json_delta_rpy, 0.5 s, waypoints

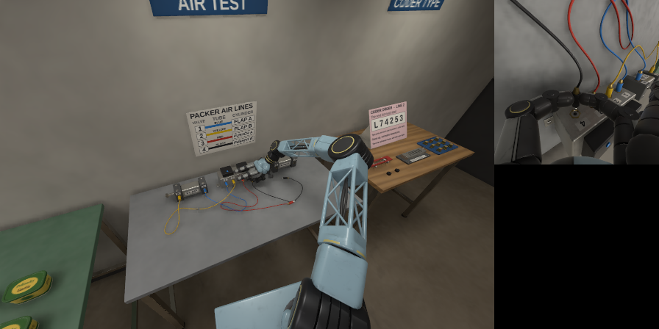R 838 -62 45, 2 59 -81, -11 80 58, 6, tips 0 -17 157, 30 126 156, 0 13 160, -30 125 156. Base. Camera 22 181 915, 73 -19 -65, -26 -97 0

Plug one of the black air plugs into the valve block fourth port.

{"arm": {"position": {"x": 10.1, "y": 1.7, "z": -0.1}, "grip": 0.00, "thumb": {"thumb_x": 0.0, "thumb_y": 12.5, "thumb_z": -7.9}, "index": {"index_x": 0.0, "index_y": 0.3, "index_z": -0.3}, "middle": {"middle_x": 0.0, "middle_y": -21.9, "middle_z": -13.3}, "ring": {"ring_x": 0.0, "ring_y": 0.3, "ring_z": -0.3}}, "base": {"forward": 0.3, "left": 0.0, "turn_left": 0.0}}
